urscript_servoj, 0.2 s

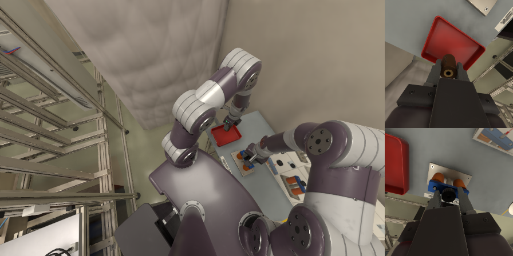R joints -29 19 38 108 1 15 22, 330 -38 991, 0 1 -100, 10 -99 -1, 43. L joints -4 23 36 100 0 20 -89, 406 166 989, 0 0 -100, -100 4 0, 37. Torso joints 835. Base. Camera -14 47 1691, 31 33 -89, 73 -69 0
servoj([-0.5092, 0.3232, 0.6652, 1.8889, 0.0142, 0.2583, 0.3904]) # right
rq_move(139) # right
servoj([-0.0654, 0.4056, 0.6331, 1.7454, 0.0035, 0.3544, -1.5488]) # left
rq_move(154) # left
set_torso([0.835])
set_base([0.000, 0.000, 0.0000])

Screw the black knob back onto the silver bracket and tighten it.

servoj([-0.5134, 0.3230, 0.6651, 1.8893, 0.0037, 0.2585, -0.0857]) # right
rq_move(188) # left
set_base([0.000, 0.000, -0.0002])
